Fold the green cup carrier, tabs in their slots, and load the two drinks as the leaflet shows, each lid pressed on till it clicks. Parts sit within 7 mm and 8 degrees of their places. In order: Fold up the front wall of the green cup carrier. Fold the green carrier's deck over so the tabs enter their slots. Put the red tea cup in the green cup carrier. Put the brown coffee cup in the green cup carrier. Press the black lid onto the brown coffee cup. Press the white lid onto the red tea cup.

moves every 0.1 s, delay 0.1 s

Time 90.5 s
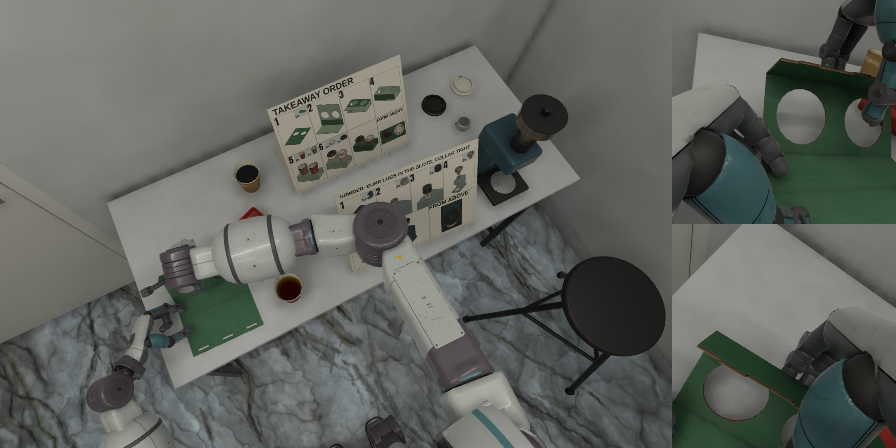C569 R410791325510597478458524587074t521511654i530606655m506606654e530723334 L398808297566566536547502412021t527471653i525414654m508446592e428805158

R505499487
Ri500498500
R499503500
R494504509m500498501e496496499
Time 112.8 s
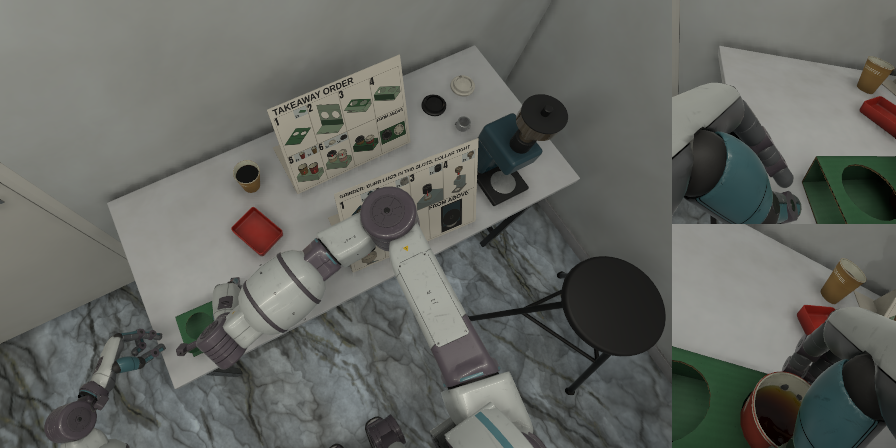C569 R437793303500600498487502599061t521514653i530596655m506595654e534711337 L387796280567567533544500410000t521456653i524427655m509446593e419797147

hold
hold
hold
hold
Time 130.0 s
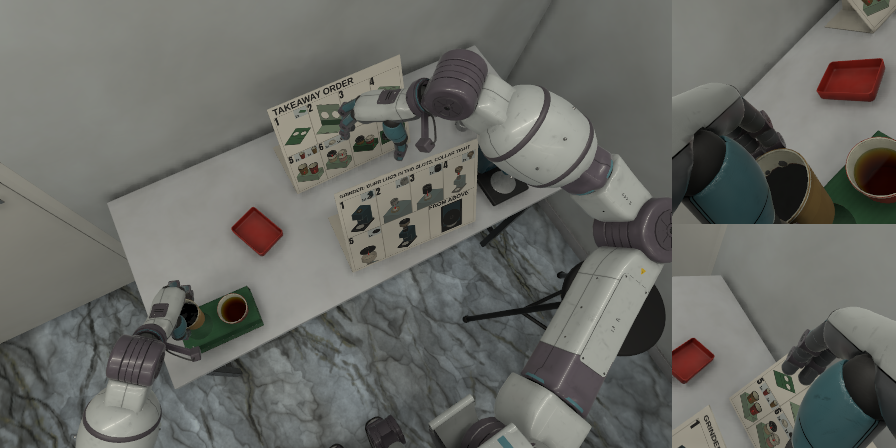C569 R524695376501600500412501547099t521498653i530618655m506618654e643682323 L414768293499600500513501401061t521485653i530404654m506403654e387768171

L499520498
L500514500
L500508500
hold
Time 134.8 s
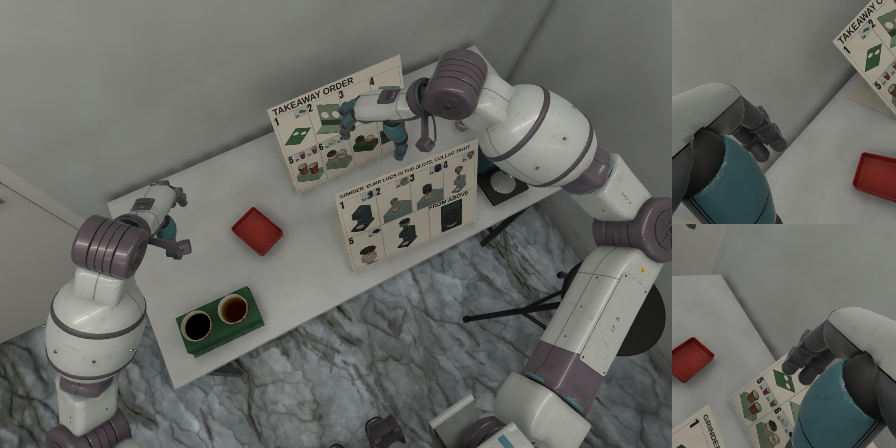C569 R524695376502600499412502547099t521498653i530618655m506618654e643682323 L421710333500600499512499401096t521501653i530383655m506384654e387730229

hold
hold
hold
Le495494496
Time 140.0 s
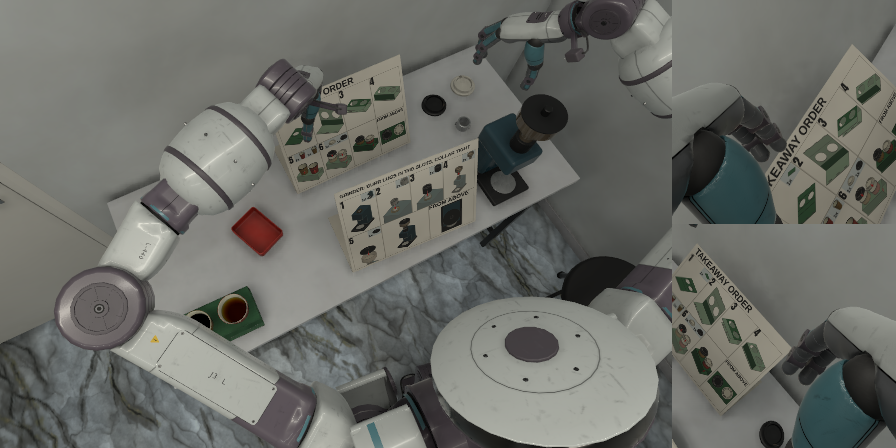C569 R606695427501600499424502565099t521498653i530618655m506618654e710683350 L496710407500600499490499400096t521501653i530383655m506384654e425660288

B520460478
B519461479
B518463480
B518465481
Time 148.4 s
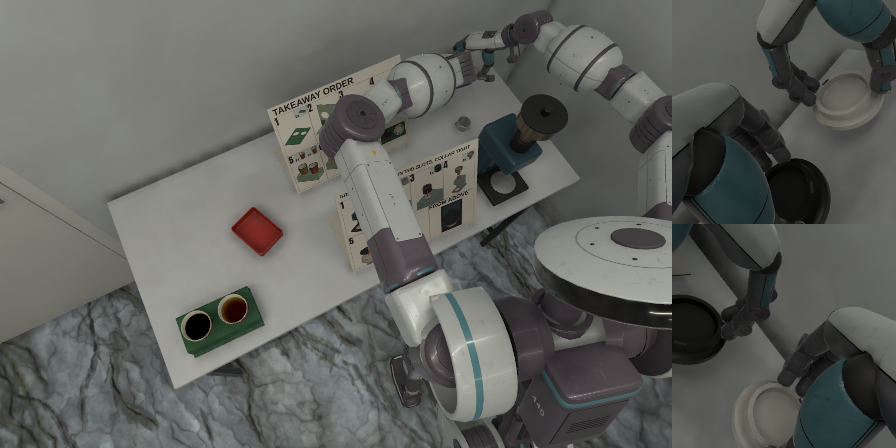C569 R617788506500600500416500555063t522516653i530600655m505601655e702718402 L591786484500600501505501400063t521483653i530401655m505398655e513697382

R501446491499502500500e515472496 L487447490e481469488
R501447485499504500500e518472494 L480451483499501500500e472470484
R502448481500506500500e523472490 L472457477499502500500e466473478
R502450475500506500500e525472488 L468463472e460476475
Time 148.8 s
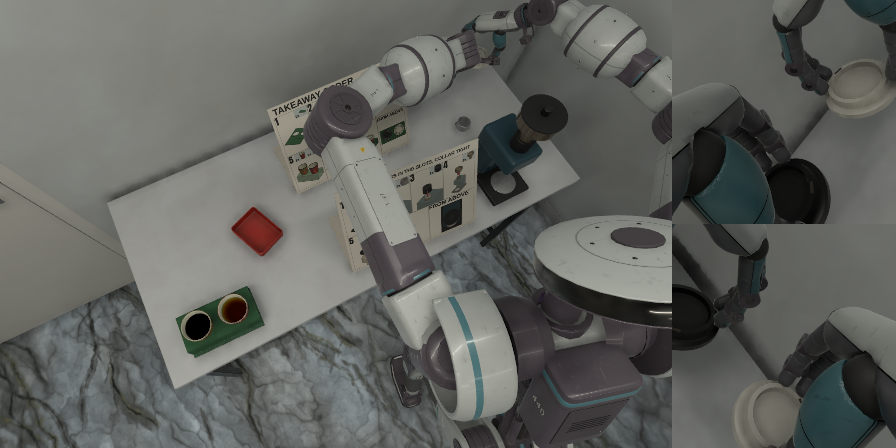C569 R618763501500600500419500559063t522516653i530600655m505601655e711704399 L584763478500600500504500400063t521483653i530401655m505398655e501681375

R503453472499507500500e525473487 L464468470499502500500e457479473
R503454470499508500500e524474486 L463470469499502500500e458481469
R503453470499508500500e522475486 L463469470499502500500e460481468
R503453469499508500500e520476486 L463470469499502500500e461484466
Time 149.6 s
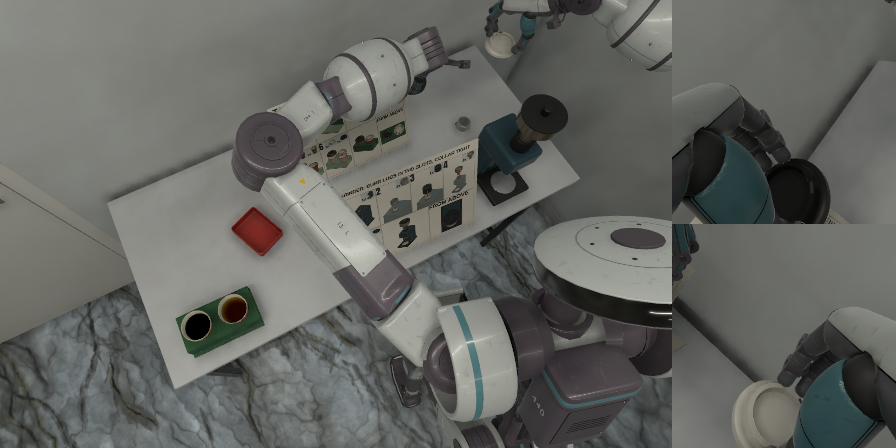C569 R621725477500600501435499576063t522516653i530600655m505601655e728684388 L555738452500600501498501400063t521483653i530401655m505398655e470667347

R502454470499508499500 L463470469499502500500
R503456470499508499500 L463472469498502500500
R502457473500507500500 L466470473499502500500e475495462
R502464477499506500500 L471477476499502500500e480496467
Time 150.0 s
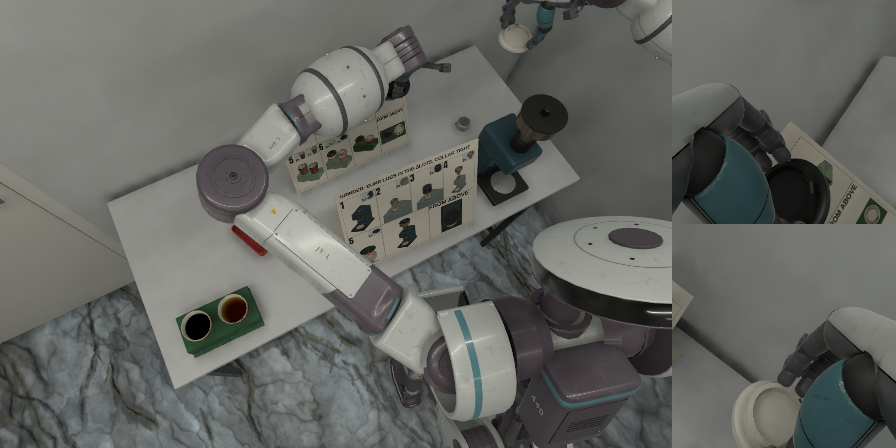C569 R622707465499600501443499582063t522516653i530600655m505601655e732676383 L541726440500600501495501400063t521483653i530401655m505398655e458666331

R502472483499505499500 L478482481e485496473
R502481488499503499500 L483488487499501501500
R501488494499502500500 L489492493
R501495498499501500500
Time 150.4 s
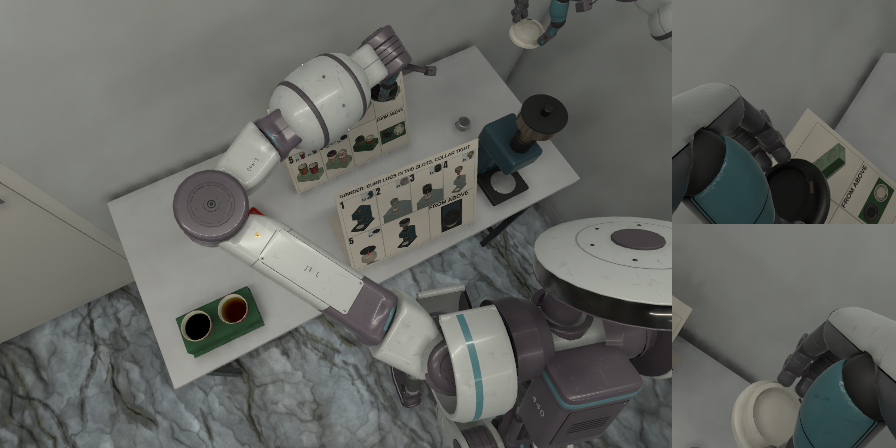C569 R623698459500600500448500585063t522516653i530600655m505601655e733672381 L533720434500600501494501400063t521483653i530401655m505398655e453665322

R500499500 L500500500499500500500
hold
L500500500
Rt499510499
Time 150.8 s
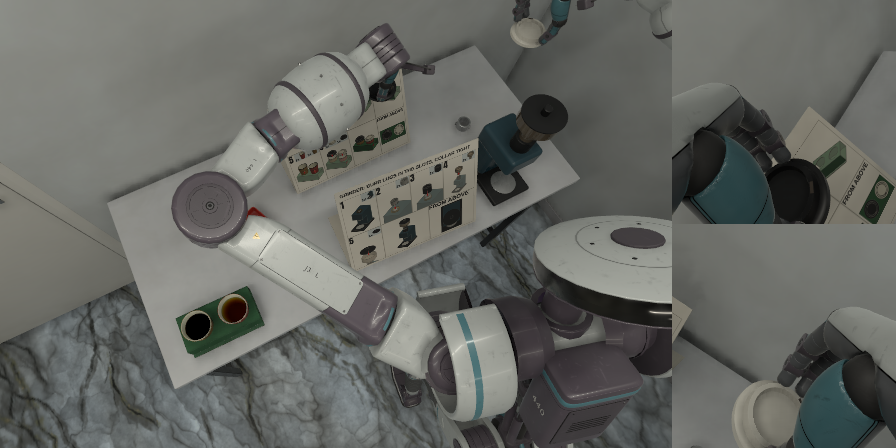C569 R623697459500600500448500586063t522516653i530600655m505601655e733671381 L533720434500600500494500400063t521483653i530401655m505398655e453665322

B499502502
B496506507
B493512512
B491517517
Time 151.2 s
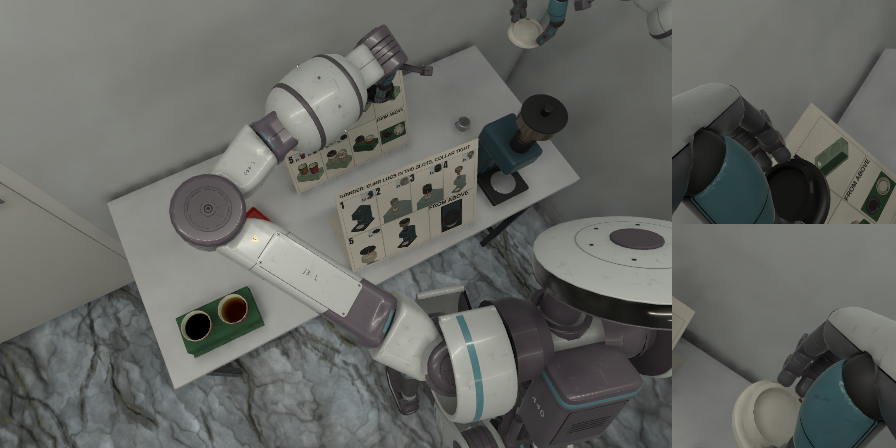C569 R618698458499600499447500585063t521517653i530600655m505601655e729671382 L529720431500600500495500400063t521483653i530401655m505398655e450665318

B488521522
Lt499491499m501506499 B485525527
B483529530
B482532533
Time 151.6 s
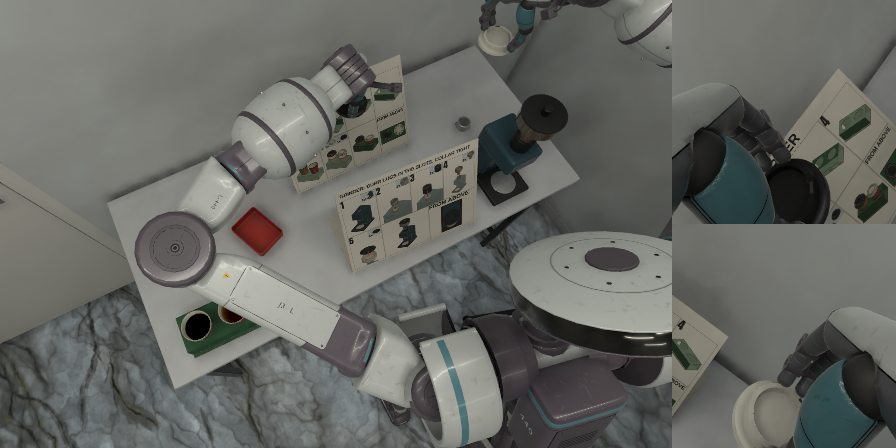C569 R595698450500600500441500581063t521517653i530600655m505601655e712671382 L509720417500600500502500400063t521483653i530401655m506398655e438665298

B480534536
B478536539
B477538540
B476539541
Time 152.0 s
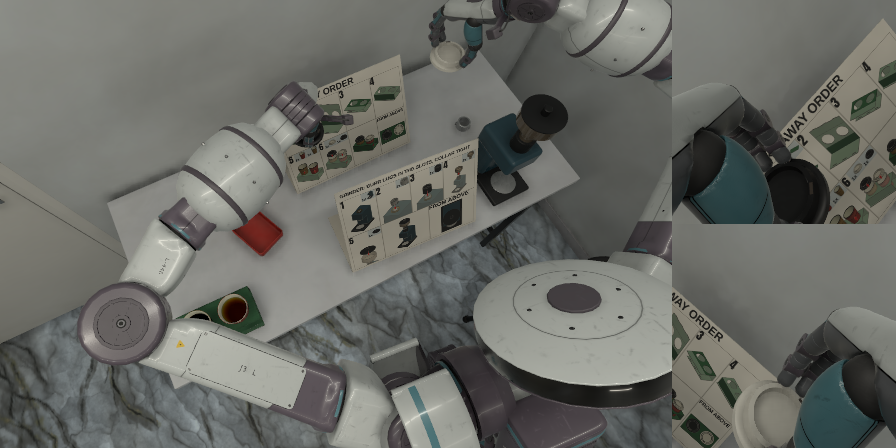C569 R563698436500600500433500574063t521517653i530600655m505601655e686671381 L480720394500600500513500401063t520483653i530401655m506398655e423665268

B476540542
B476539542
B477538541
Lt501491499 B478537539
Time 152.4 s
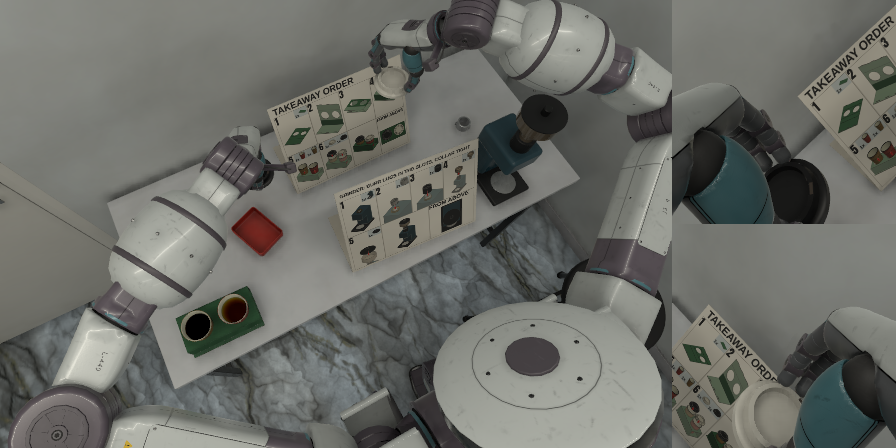C569 R529697416500600500424500565063t521517653i530600655m505601655e659671376 L452720364500600500525500403063t520483653i530401655m506398655e411665233

B480535537
B481532534
Rt501510499 B483529531
B485525527
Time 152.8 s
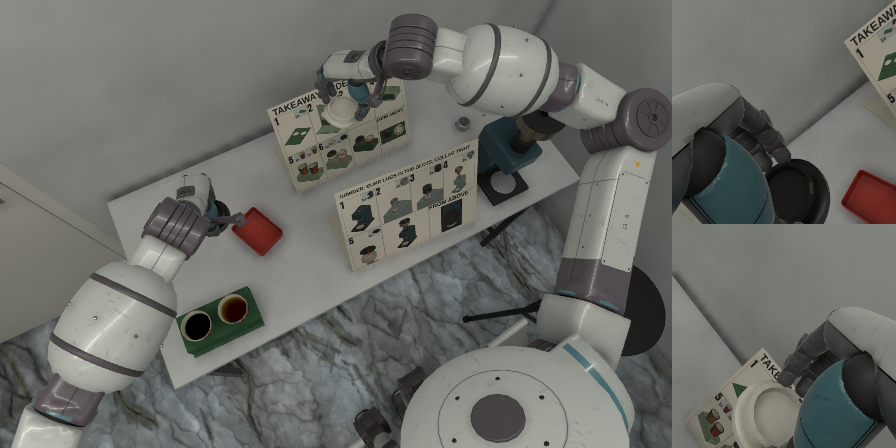C569 R506697398500600500419500559063t521517653i530600655m505601655e641671371 L434720340500600500533500406063t521483653i530401655m506398655e404665210

B488521522
B490517518
B493513513
Lt502491500i499504499 B496508508
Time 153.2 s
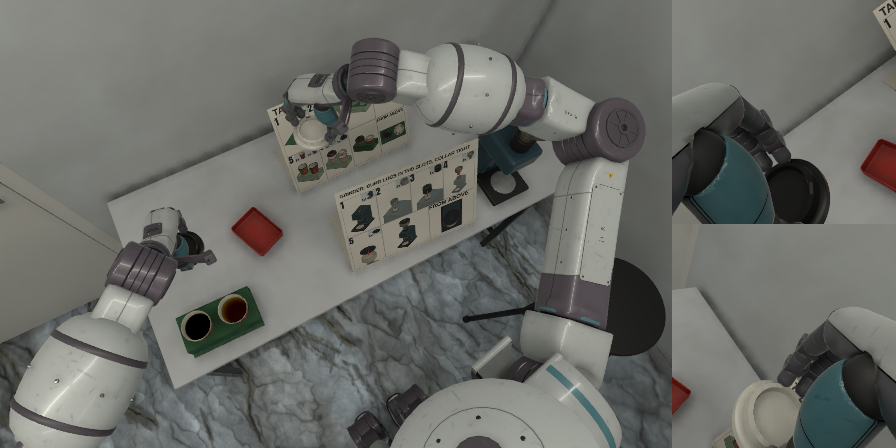C569 R490697384500600500415500553063t521517653i530600655m505601655e624671365 L422720322500600500539500408063t521483653i530401655m506398655e400665186

hold
hold
hold
hold
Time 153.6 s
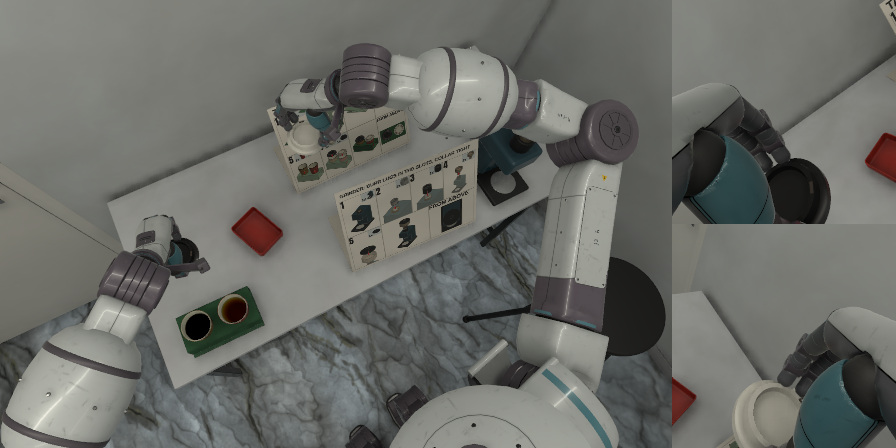C569 R489698384500600500415500553063t521517653i530600655m505601655e623671364 L421720321500600500539500408063t522483653i530401654m506398655e400665185

hold
hold
hold
hold
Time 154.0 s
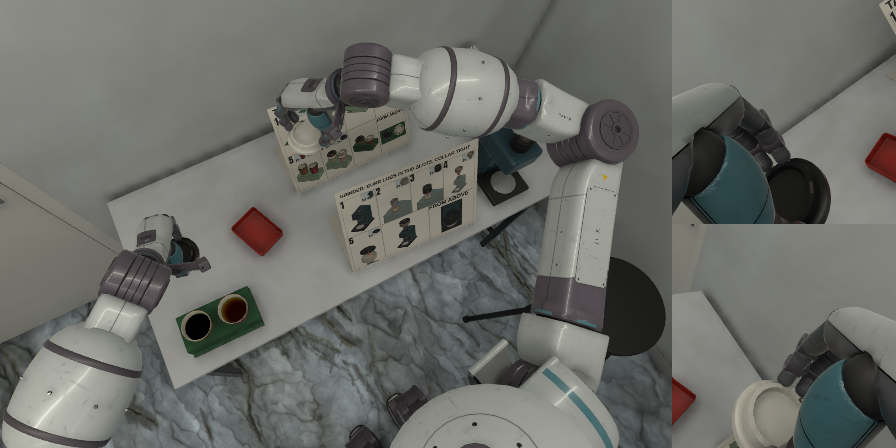C569 R489697383500600500415500553063t521517653i530600655m505601655e623671364 L421720320500600500540500408063t522483653i530401654m506398655e400665185

hold
R499504495500501500500 L499506497
R498509489500503500500 L497512492
R496515481500504500500 L495520487
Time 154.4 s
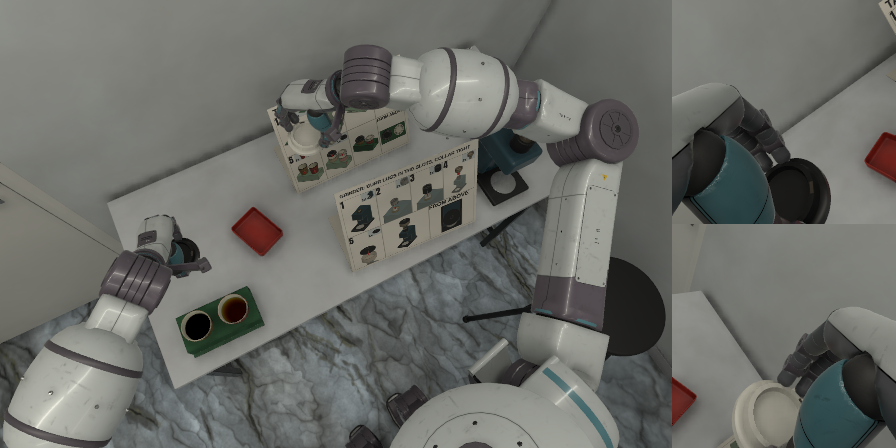C569 R489699382500600500416500554063t521517653i530600655m505601655e623672364 L421722319500600500539500408063t522483653i530401654m506398655e400667183

R495518476500505500500 L494525483500499500500t499490499
R494524470500507500500 L494533479e497514481
R494528466500508499500 L492538477500499500500
R493530462500509499500 L492541475500499500500
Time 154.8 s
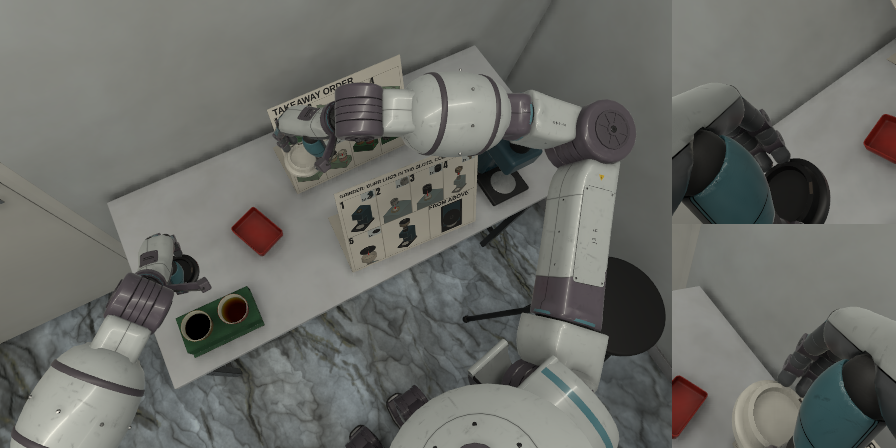C569 R487708370500600500421500562063t521517653i530600655m505601655e621673365 L418734312500600500540500409063t521483653i530401654m506398655e398673176

R492530461500509500500e487500503 L491543473
R492531460500509500500e483499503 L491544473500499500500
R493531460500509499500e479500504 L491543473500499500500
R493532460500509499500e474500504 L492543475500499500500
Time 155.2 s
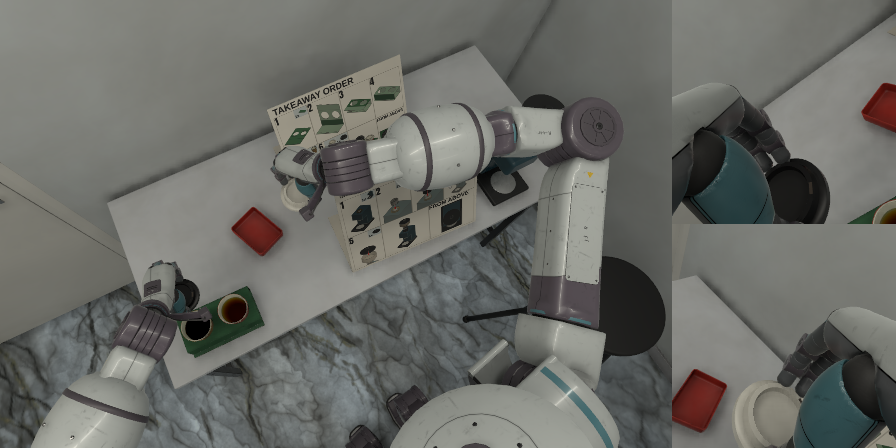C569 R484721354500600500430500571063t521517653i530600655m505601655e614673366 L415752301500600500542500409063t521483653i530401654m506398655e398682165

R492531461500508499500e471500504 L492539477500499500500
R493530462500508499500e470501504 L494536482
R493528465500508500500e468503503 L496531488
R494525470500507500500e470502502 L498525494
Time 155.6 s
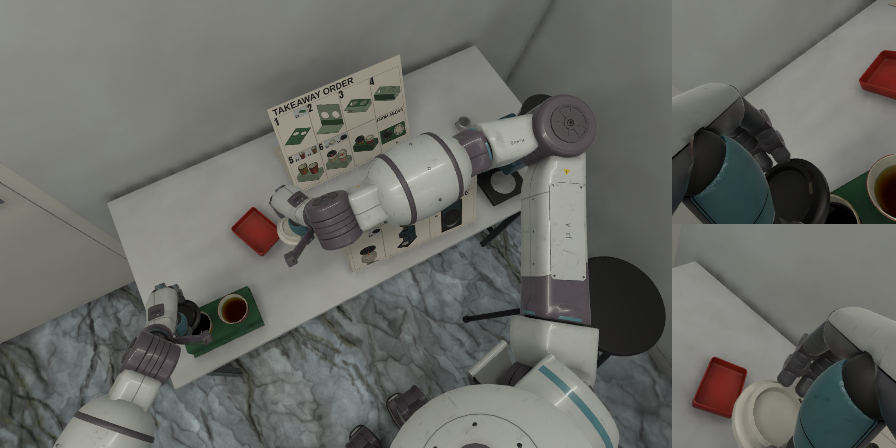C569 R481731340500600500438500578063t521517653i530600655m505601655e605673367 L412765294500600500543500409063t521483653i530401654m506398655e398688159

R495521475500506499500 L499518497
R497515481500504499500 L500508500
R498511486500503499500 L501504499t501490499i500504500
R499505493
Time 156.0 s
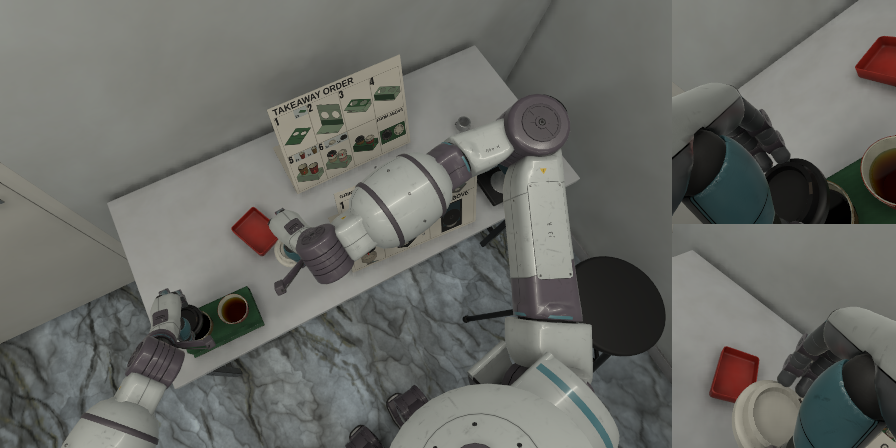C569 R479739330500600500444500583063t521517653i530600655m505601655e593674368 L412772293500600500542500409063t521483653i530401654m506398655e398690159

hold
hold
hold
L502504500
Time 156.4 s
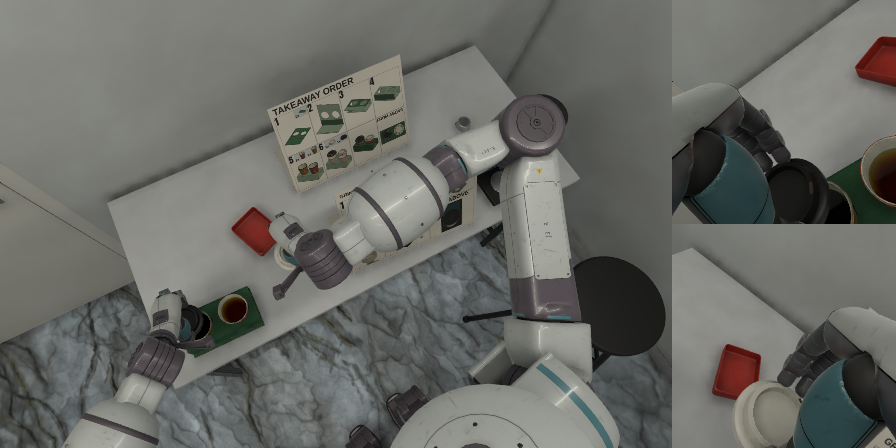C569 R479740329501600500445500583063t521517653i530600655m505601655e592674368 L412771292500600500543500409063t521483653i530401654m506398655e398690159

Ri499496499m501493498 L503510499
R500500500500500501500 L506515499
L506517499
L506518499e499505505
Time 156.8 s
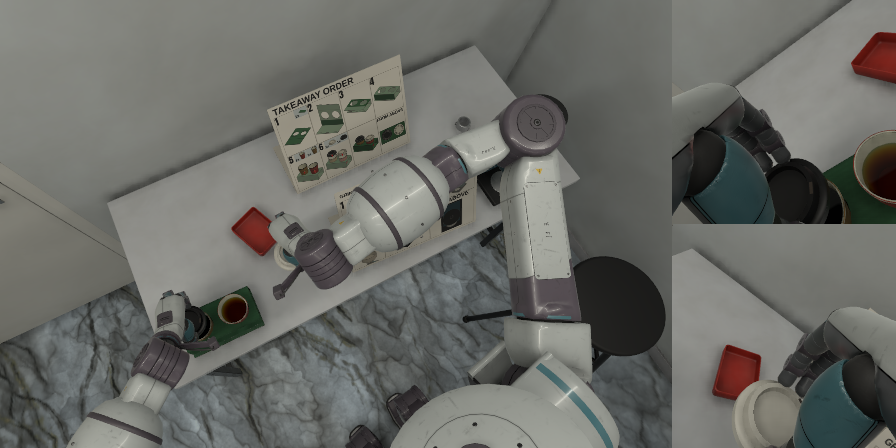C569 R479740330500600500445500583063t521516653i529600654m506601655e593675368 L414777292500600500543500410063t521483653i530401654m506398655e398693160

L504517499e499502505
L502513499
L500510500
L500504500
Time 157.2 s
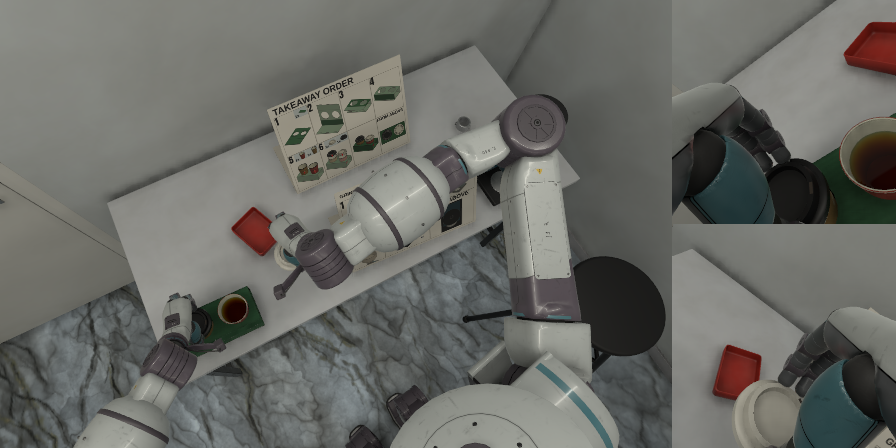C569 R479740330500600500445500583063t521516653i529600654m506601655e593675368 L415782292500600500543500410063t521483653i530401654m506398655e397694161

hold
hold
hold
L500502500
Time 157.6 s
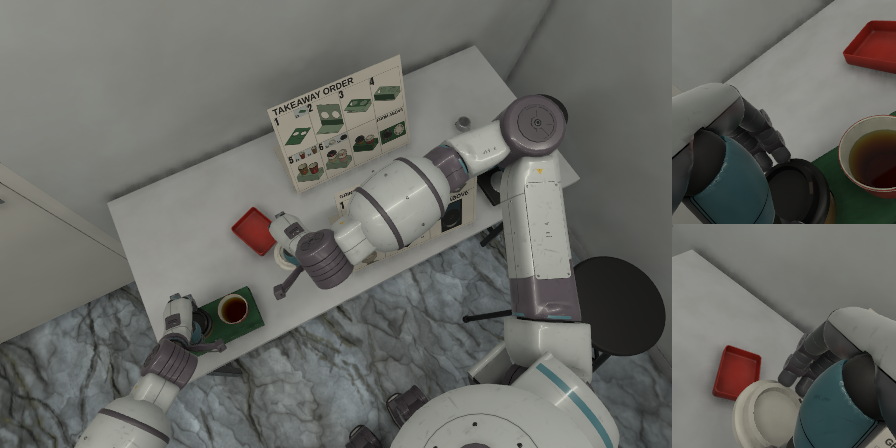C569 R479740330500600500445500583063t521516653i529600654m506601655e593675368 L415782292500600500543500409063t521483653i530401654m506398655e397694161

L500504500
L500505500
L500507500
L499509500t502491500m500507499
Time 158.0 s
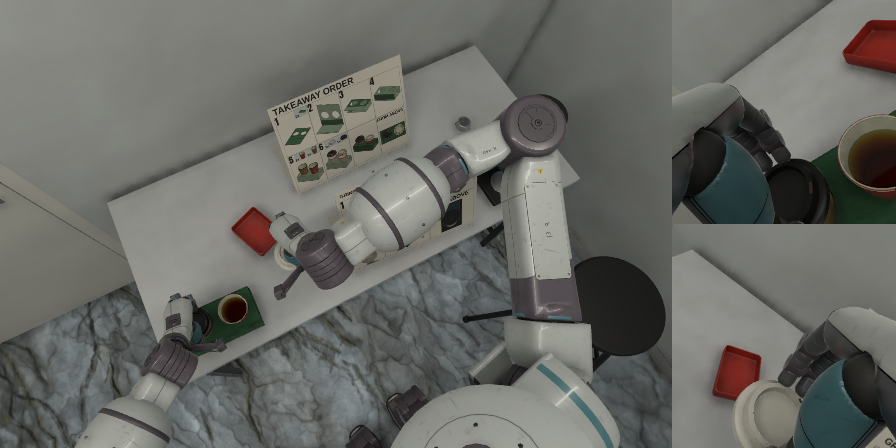C569 R479740329500600500445500583063t521516653i529600654m506601655e593675368 L415783292500600500542500409063t520483653i530401654m506398655e397694162

L499501500
hold
hold
Lt500490499m500505499
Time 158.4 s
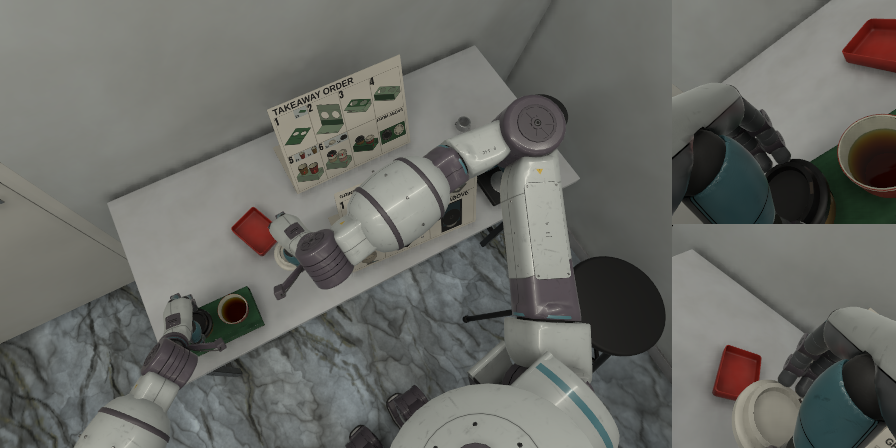C569 R479740330500600500445500583063t521516653i529600654m506601655e593675368 L415783292500600499543499409063t522484653i530402654m506398655e397694162

hold
hold
L500498500
L500497500
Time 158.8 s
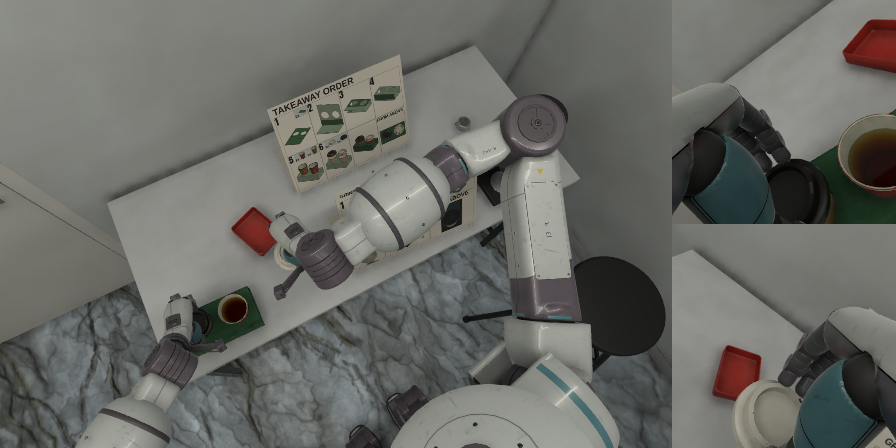C569 R479740330500600500445500583063t521516653i529600654m506601655e593675368 L415783292500600500543500410063t522483653i530402654m505398655e397694161

Lt499491499m501505499
hold
hold
L499501500
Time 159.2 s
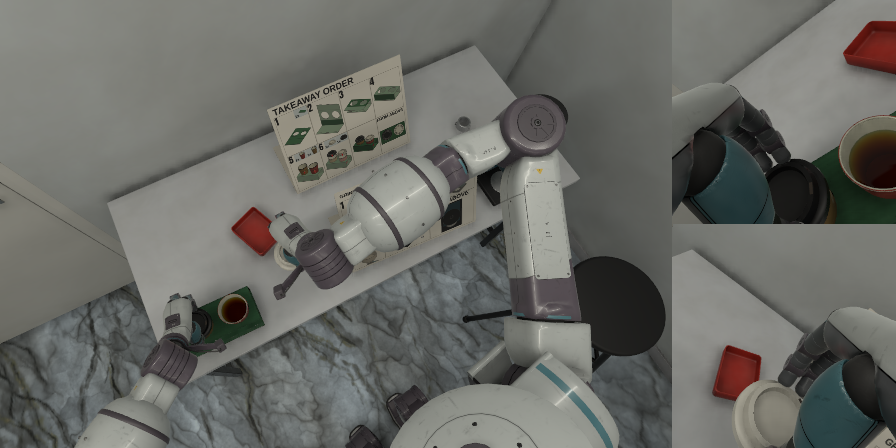C569 R479740330500600500445500583063t521516653i529600654m506601655e593675368 L415782292500600500543500410063t521483653i530402654m506398655e397694161

L499503500500499500500
L499505500
L499505500
L500505500
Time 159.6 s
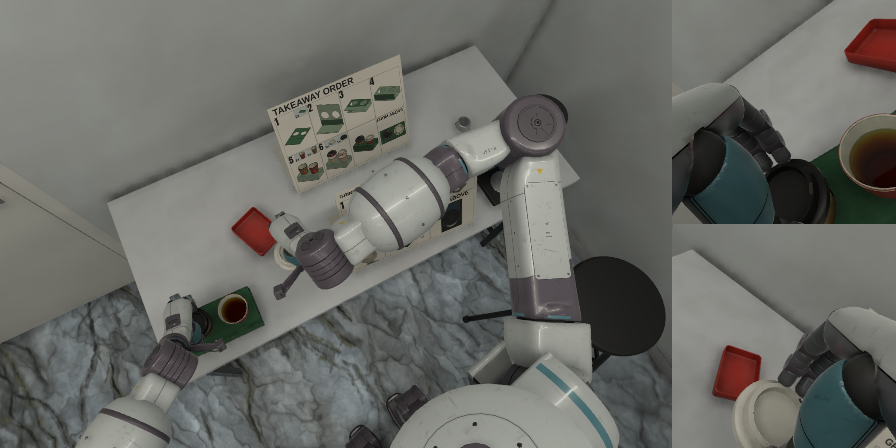C569 R479740330500600500445500583063t521516653i529600654m506601655e593675368 L415783292500600500543500410063t521483653i530402654m506398655e397695161

L500506500
L500507500500500499500
L499508500
L499509499
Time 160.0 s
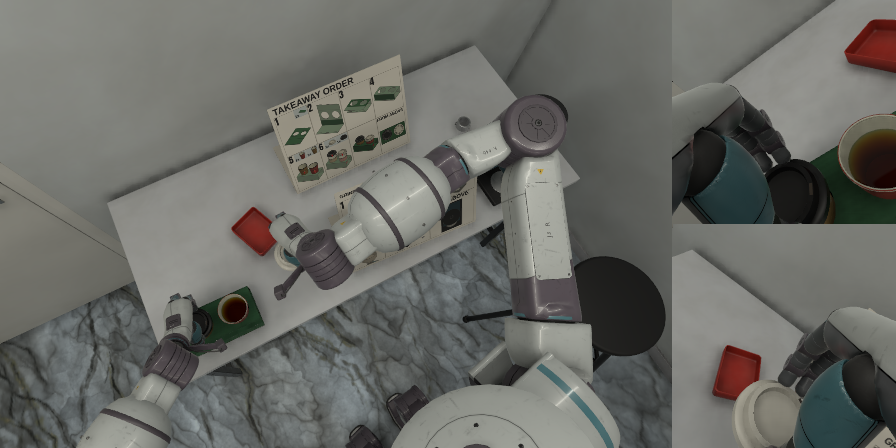C569 R479740329500600500445500583063t521516653i529600654m506601655e593675368 L415784292500600501543501410063t520484653i530402654m506398654e397695161

L499511499
L499512499
L499501500
hold
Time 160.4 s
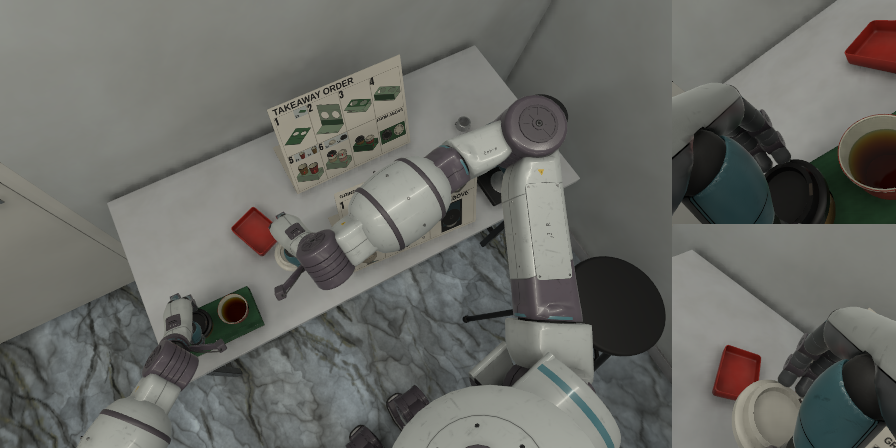C569 R480740329500600500445500583063t521516653i529600654m506601655e593675368 L415784292500600501543501410063t520484653i530402654m506398654e397695161

L499502501500500500500
hold
hold
hold
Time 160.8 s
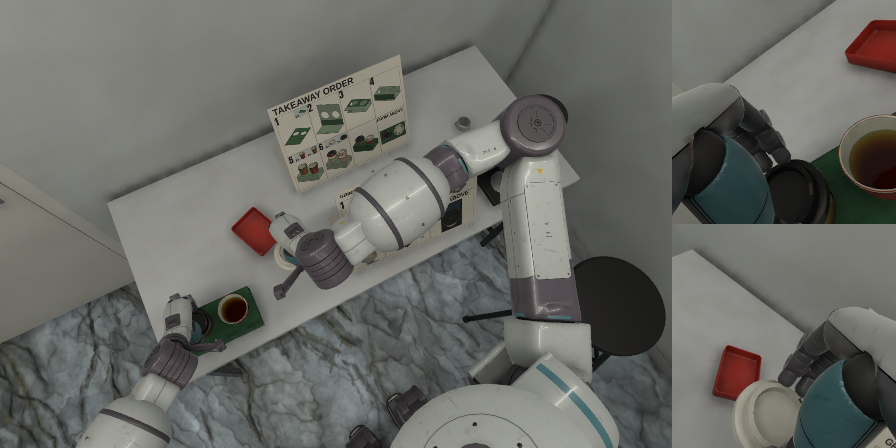C569 R479740329500600500445500583063t521516653i529600654m506601655e593675368 L415784292500600501544501410063t520484653i530402654m506398654e397695161

hold
L500502499t501494500i500502500m500503500
Lt500499500i500501500m500501500
Lt500501500i500499500m500499500
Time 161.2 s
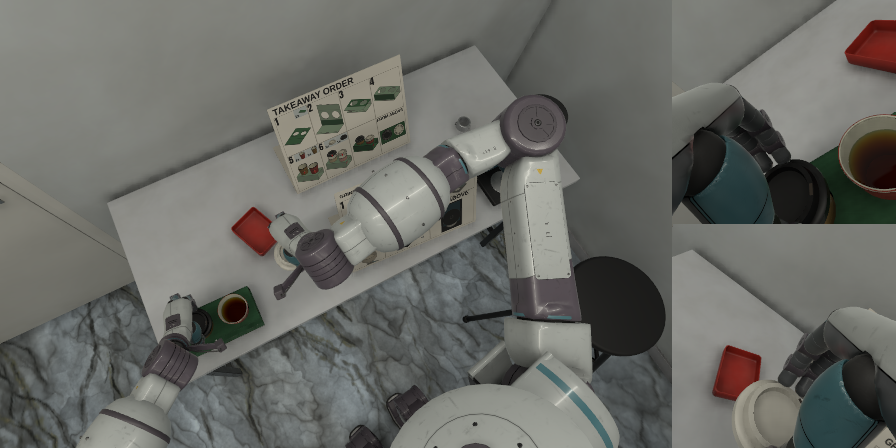C569 R479740330500600500445500583063t521516653i529600654m506601655e593675368 L415784292500600501543501410063t520484653i530402654m506398654e397695161

hold
Lt500501500i500499500m500498500
Lt500502500i500498500m500498500
Lt500505500i500495500m500495500
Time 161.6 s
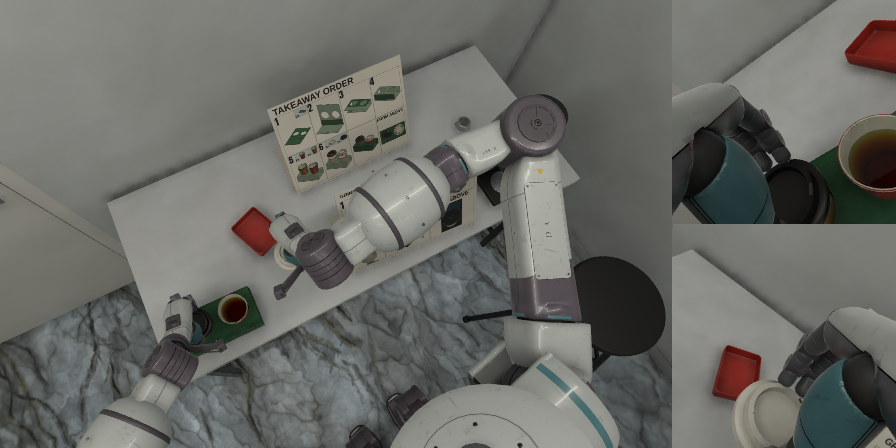C569 R479740330500600500445500583063t521516653i529600654m506601655e593675368 L415784292500600501543501410066t520485653i530401654m506397654e397695161

Lt501509500i500488500m500492500
L499501500t501514500i500484500m500490500
Lt501512500i500487500m500494500
Lt501504500i500497500m500498500
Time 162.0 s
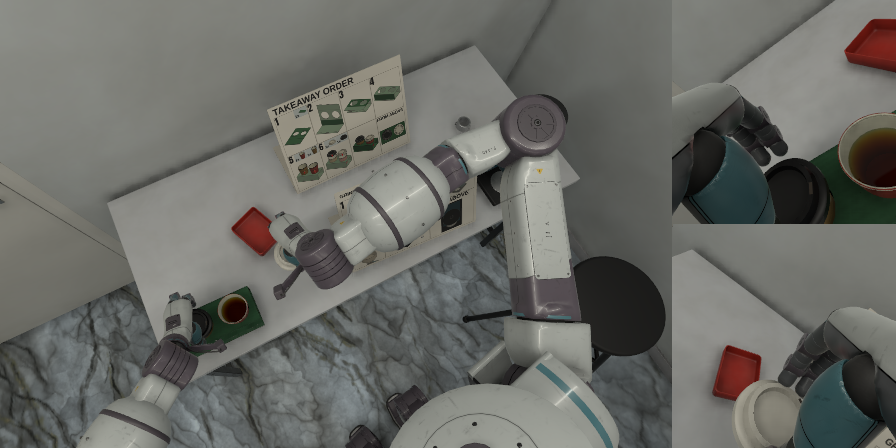C569 R479740330500600500445500583063t521516653i529600654m506601655e593675368 L415784292500600501543500410092t521498653i530385654m506387654e397695161

Lt500498500i500502500m500501500
L500498500
L500493500
R498500499 L499486500i500501500
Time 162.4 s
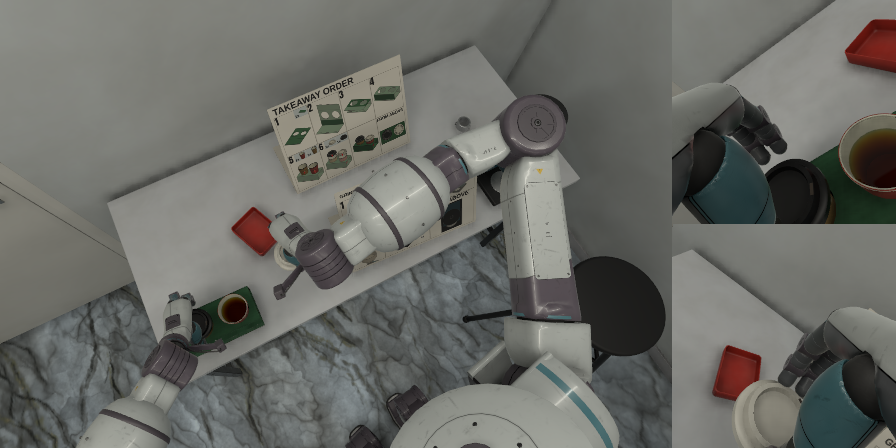C569 R479740330500600500445500583063t521516653i529600654m506601655e593675368 L415783292500600501543500410089t521497653i530387654m506388654e397695161

R492500495500501500500 L495478500
R484501491 L488473500
R476502486500502500500 L477470501e502487491
R468504483500503500500e457495494 L467472501
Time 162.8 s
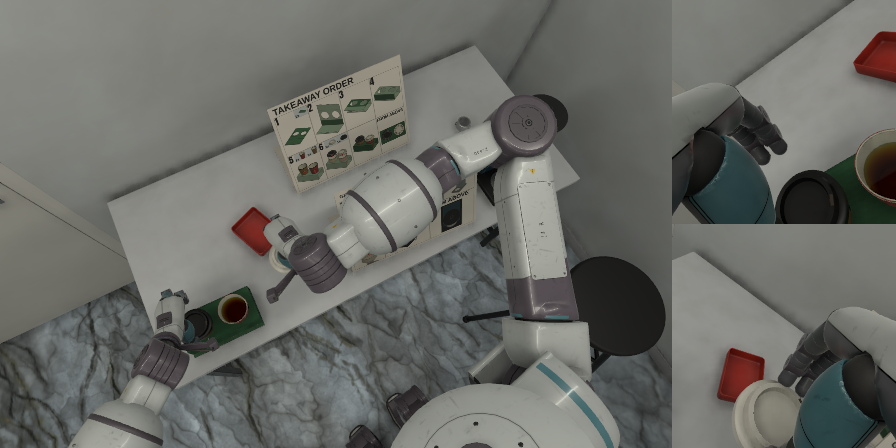C569 R474740326499600500446500584063t521516653i529600654m506601655e585675367 L410773292500600501543501410088t521497653i530388654m506388654e398692157

R462507479501504500500 L458474502
R458512477501504500500 L453478502
R458519475500504500500e442509487 L451480502
R459524477500504500500e445510486 L453480502
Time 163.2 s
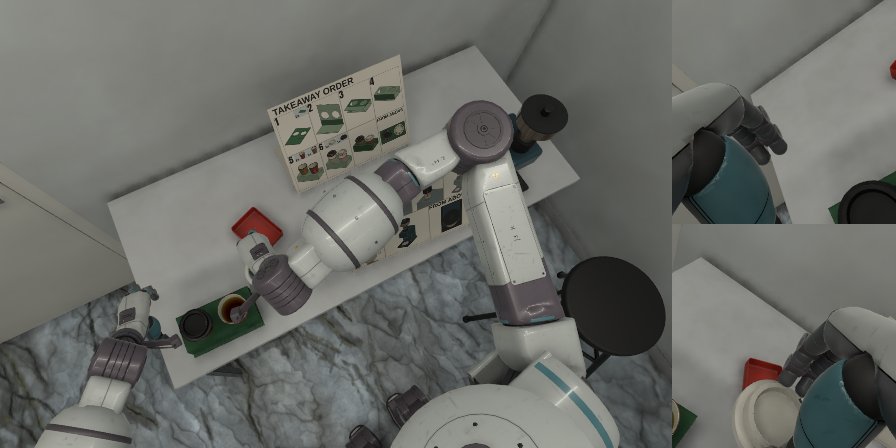C569 R460744318500600500450500587063t521516653i529600654m506601655e568674364 L395764292500600501543500410088t521497653i530388654m506388654e399689155

R462530479500503500500e450513485 L454480502
R465533481501503501500 L458480503
R469537482501503501500 L464485502
R473536484 L471487502
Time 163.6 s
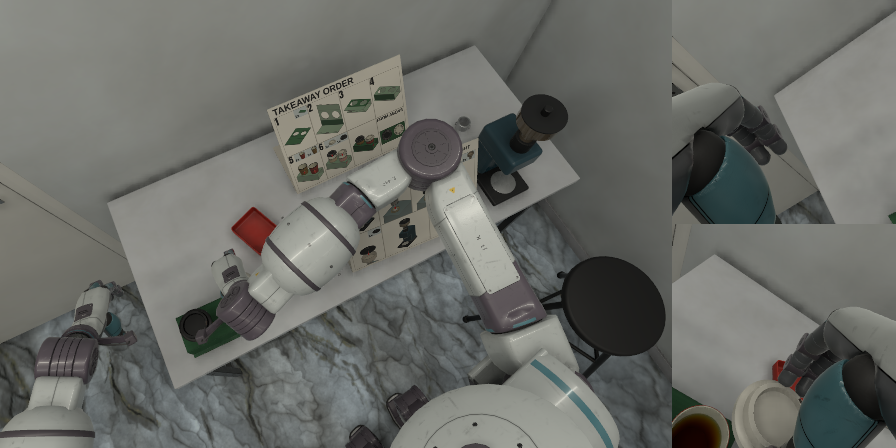C569 R443758309500600500455500589063t521516653i529599654m506601655e543682356 L375756293501600500543500410088t521497653i530388654m506388654e399687156

R480534488500502501500e474520489 L478491501
R487529493e482517492 L486494500
R493521496e492512497
R498516499e495510498
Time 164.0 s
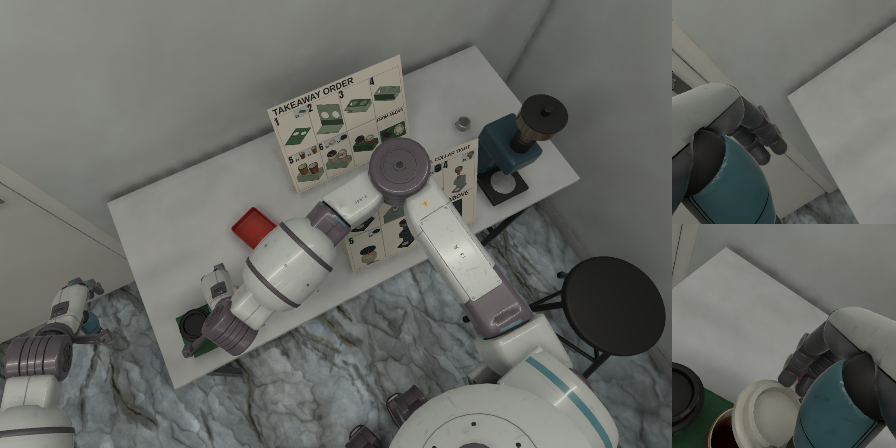C569 R437770305500600500457500590063t521516653i529599654m506601655e535690352 L368753293500600500543500410088t521497653i530388654m506388654e399687157

hold
hold
hold
hold
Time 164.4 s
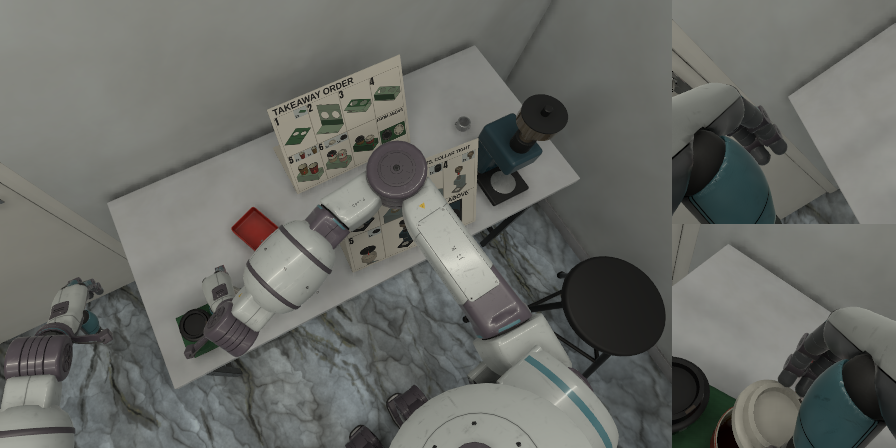C569 R437772305500600500457500590063t521516653i529599654m506601655e535690352 L369753293500600501543501410088t521497653i530388654m506388654e399687157

R500505499
R500510498
R500516498
R500518498
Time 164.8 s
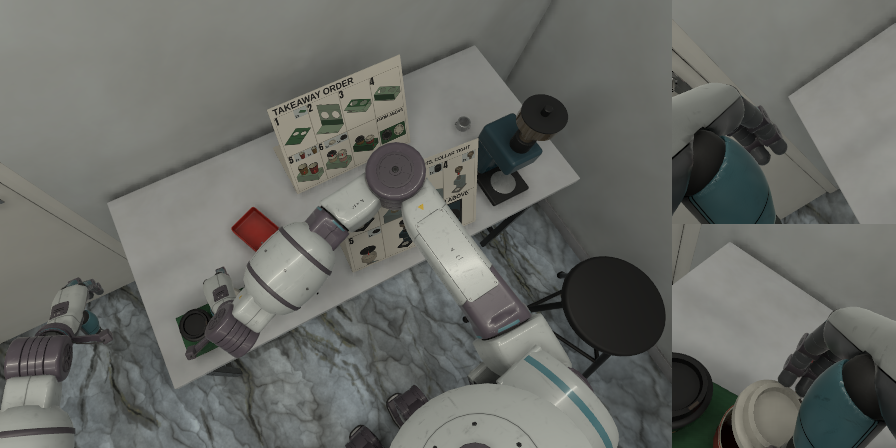C569 R437774304500600500457500590063t521516653i529599654m506601655e534692352 L369753293500600501543501410088t521497653i530388654m506388654e399687157

R501518498
R501516498e497507498
R500512499
R500509500
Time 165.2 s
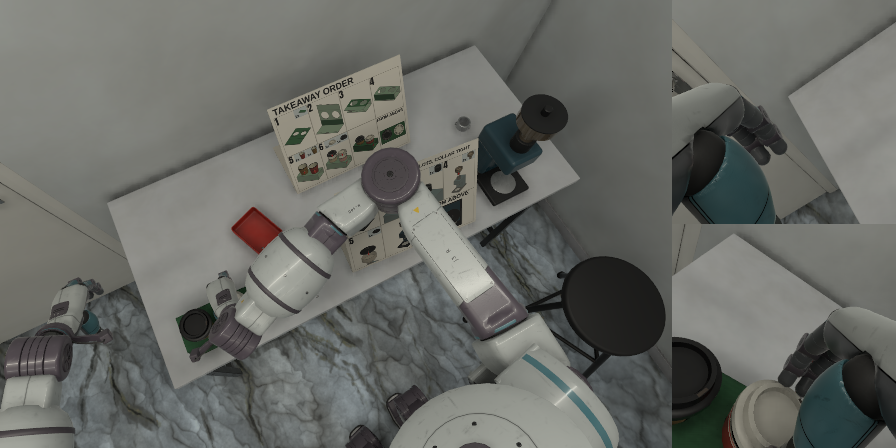C569 R437781303499600500457499590063t521516653i529599654m506601655e533696352 L369752293500600501543501410088t521497653i530388654m506388654e399686157

R500506500
R500502501
hold
hold
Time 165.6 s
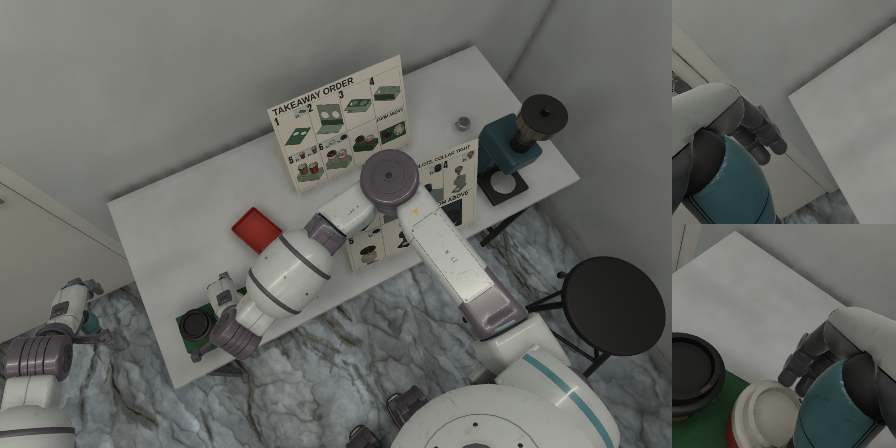C569 R437783303500600500457500590063t521516653i529599654m506601655e533697352 L369753293500600501543501410088t521497653i530388654m506388654e399687157

hold
R500501500
R500503500
R500505500
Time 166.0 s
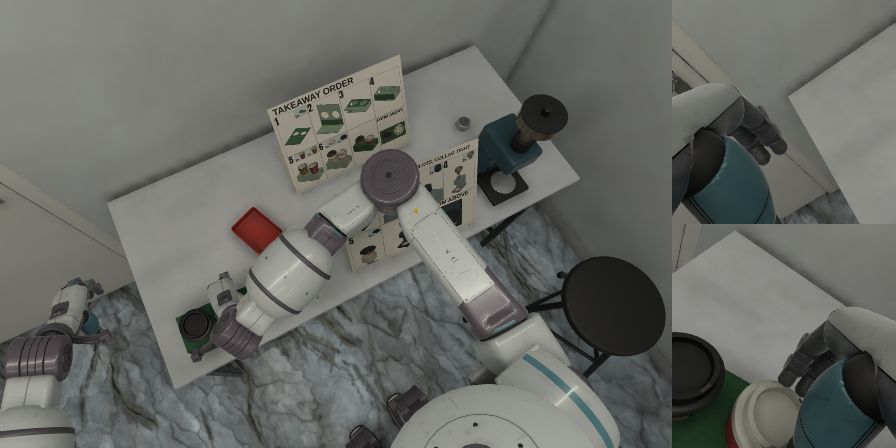C569 R437783303500600500457500590063t521516653i529599654m506601655e533697352 L369753293500600501543501410088t521497653i530388654m506388654e399687157

R500506500
R500508501
R500510501
R500511501
